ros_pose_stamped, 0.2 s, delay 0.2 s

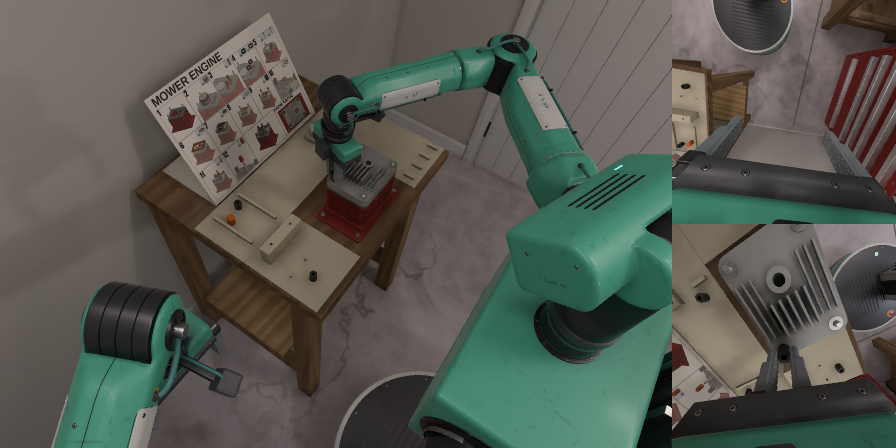R 548 -240 155, 0 1 -100, -95 32 0, 16. L 420 299 329, 0 0 -100, 0 100 0, 110. Base. Camera 181 337 971, 29 -47 -83, -82 -58 4
right_pose: {position: {x: 0.5484, y: -0.2400, z: 0.1552}, orientation: {x: -0.581, y: 0.814, z: 0.003, w: 0.003}}
right_gripper: {position: 0.0160}
left_pose: {position: {x: 0.4199, y: 0.2986, z: 0.3292}, orientation: {x: 0.000, y: -1.000, z: 0.000, w: 0.001}}
left_gripper: {position: 0.1100}
base: {forward: 0.0000, left: 0.0000, turn_left: 0.000}

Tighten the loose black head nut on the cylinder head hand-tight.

right_pose: {position: {x: 0.5485, y: -0.2414, z: 0.1554}, orientation: {x: -0.738, y: 0.675, z: -0.001, w: 0.002}}
right_gripper: {position: 0.0310}
left_pose: {position: {x: 0.4199, y: 0.2984, z: 0.3292}, orientation: {x: 0.000, y: -1.000, z: 0.000, w: 0.000}}
base: {forward: 0.0001, left: 0.0000, turn_left: 0.000}
